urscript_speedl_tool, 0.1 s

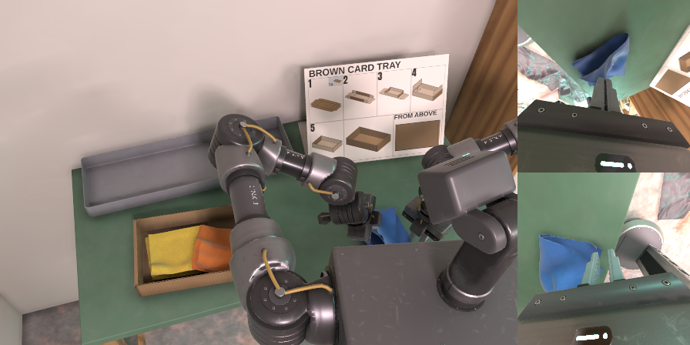R 393 1154 665, -1 100 3, 66 3 -75, 16. L 267 1109 681, 42 85 32, 19 -42 89, 2. Base. Camera 1203, -2 79 61, 100 2 0

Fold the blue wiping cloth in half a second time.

speedl(in_tool([-0.015, -0.014, 0.015, 0.01, 0.02, 0.63]), a=5) # right
rq_move(218) # right
speedl(in_tool([0.000, 0.000, 0.000, 0.00, 0.00, 0.00]), a=5) # left
rq_move(255) # left
set_base([0.000, 0.000, 0.00])
